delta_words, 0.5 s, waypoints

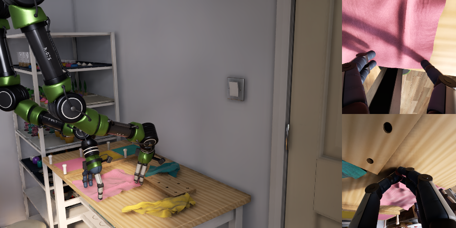R -148 576 1347, -27 96 2, -19 -4 -98, 0, tips 0 -6 147, 12 5 147, -12 5 149. L -326 581 1271, -7 99 8, 59 11 -80, 98, tips 0 57 146, 12 -58 147, -12 -58 147. Base. Camera 1383, -1 21 98, 100 3 0

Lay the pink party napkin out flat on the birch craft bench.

R right 17 near 17 tipaway 0 open 1t500512494i500492497m500490496 L right 15 down 4 near 17 tipaway 1 open 4t500504500i500500500m500500500 B500500500
